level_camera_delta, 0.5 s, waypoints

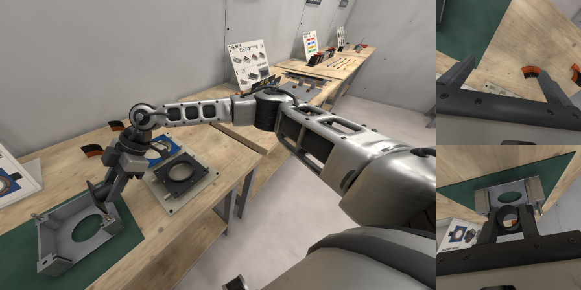R -269 326 194, -51 71 -49, 70 1 -71, 35. L -501 225 -64, 0 100 0, -43 0 -90, 110. Base. Head -25 42. Camera 406, 0 67 75, 100 0 0

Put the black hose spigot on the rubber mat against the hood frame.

R500503500500500500465 B500500500
